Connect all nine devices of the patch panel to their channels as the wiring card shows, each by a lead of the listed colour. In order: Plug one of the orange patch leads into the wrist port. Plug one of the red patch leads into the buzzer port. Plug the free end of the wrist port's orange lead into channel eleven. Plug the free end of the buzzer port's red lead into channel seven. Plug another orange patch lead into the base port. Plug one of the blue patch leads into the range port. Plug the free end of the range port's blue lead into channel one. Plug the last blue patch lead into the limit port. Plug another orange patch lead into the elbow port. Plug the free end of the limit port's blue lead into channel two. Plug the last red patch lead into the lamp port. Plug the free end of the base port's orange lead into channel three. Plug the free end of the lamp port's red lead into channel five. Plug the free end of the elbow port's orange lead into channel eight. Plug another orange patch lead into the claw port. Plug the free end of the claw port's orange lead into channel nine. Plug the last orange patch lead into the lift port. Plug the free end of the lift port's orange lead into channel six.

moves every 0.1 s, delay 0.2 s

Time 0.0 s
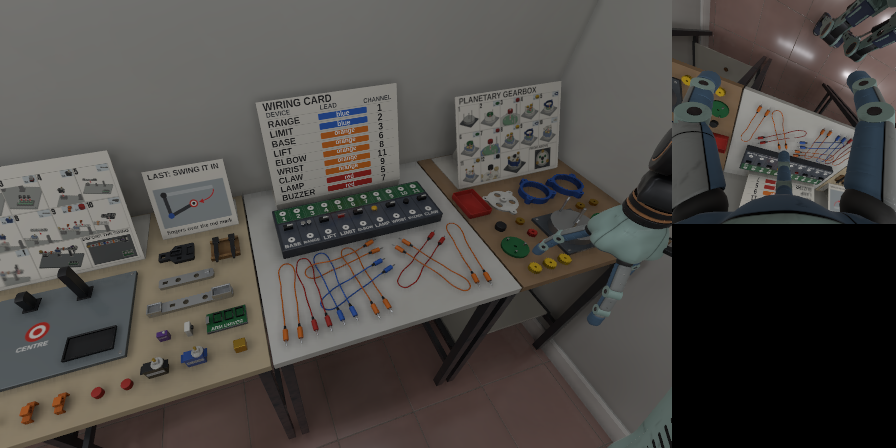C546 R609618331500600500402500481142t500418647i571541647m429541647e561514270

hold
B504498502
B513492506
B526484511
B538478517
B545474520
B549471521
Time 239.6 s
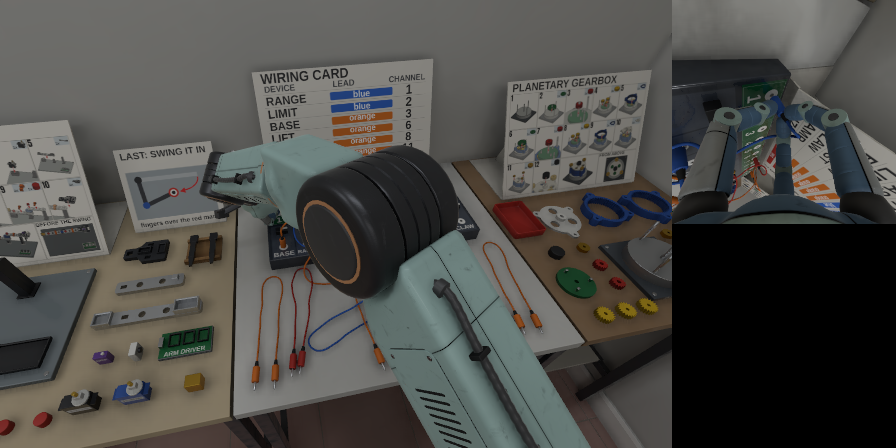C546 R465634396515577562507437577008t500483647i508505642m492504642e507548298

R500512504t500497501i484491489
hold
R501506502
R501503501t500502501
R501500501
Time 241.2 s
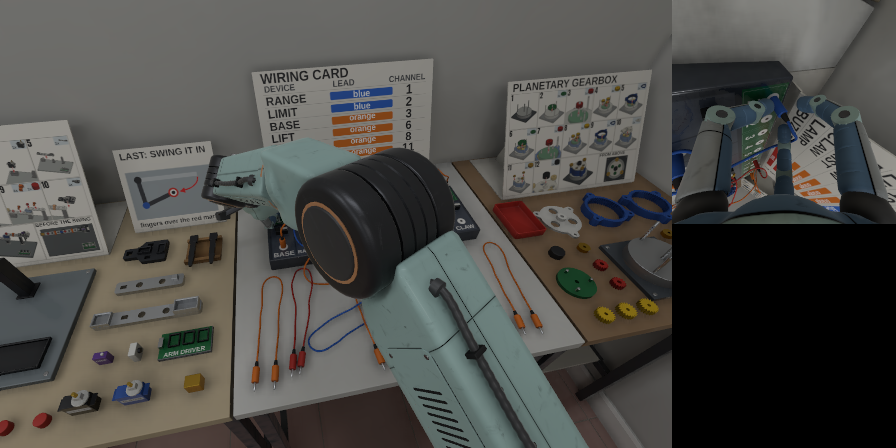C546 R465635397515577562507437577033t500478646i522513648m477514648e507549298

R503477485499496496500m502499500
R507478481497493492500m503498499
R513482479495489486500m503498499
R518487478494485482500m503498499
R521492479493484480500m503498499
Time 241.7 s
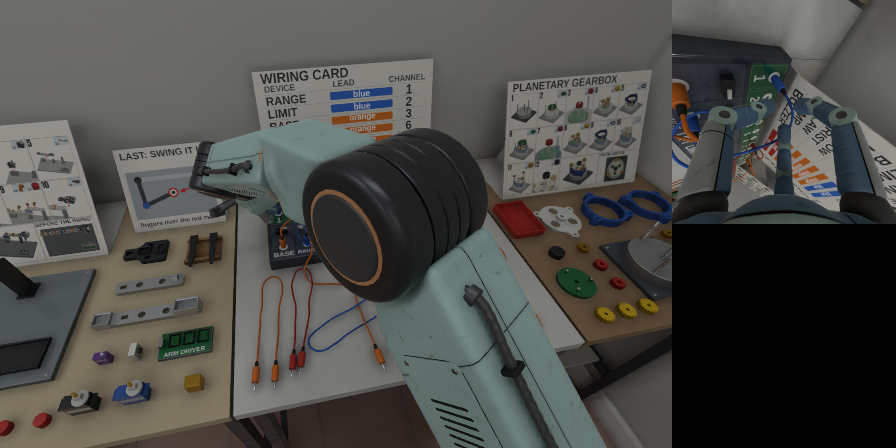C546 R466624390517577562498438578030t500479647i518511647m478513648e510541292

R521494479493483479500m503498499
R521495479492483479500
R521497479491484479500
R520499480490484479500
R520501480490484480500
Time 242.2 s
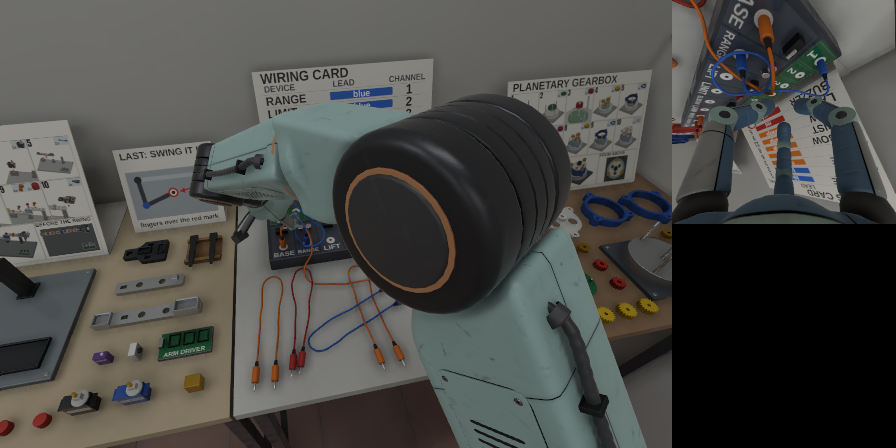C546 R477619378526577559453457577027t500479647i518511647m481511647e516532285

R520502480490484480500
R520504480489484480500
R520505480488484480500
R520506481488484480500
R519508481488485480500
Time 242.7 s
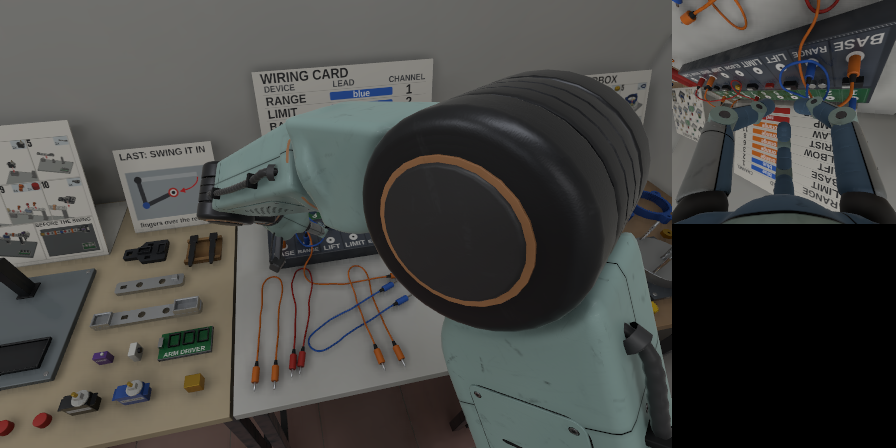C546 R488620366538575554421496561026t500479647i518511647m482511647e519527281

R518509481487485481500
R518510481486485480500
R518511482486486481500
R518513482485486481500
R518514483485486481500
